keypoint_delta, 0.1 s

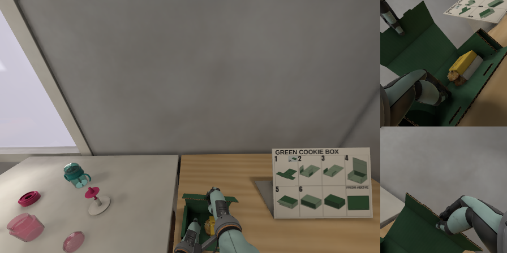R 58 428 265, -17 77 62, 9 -61 78, 0, tips 12 33 104, 17 42 105, 2 43 105. L 19 612 250, 17 86 48, -28 51 -81, 0, tips 11 -42 101, 18 -40 105, 3 -43 104. Base. Camera 1383, -1 48 88, 100 2 0

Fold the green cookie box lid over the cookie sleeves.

R503489553502518470502523473t500499500i501501500m500501500 L500507503498504493501500501t502502501i499505498m500500501 B500500500
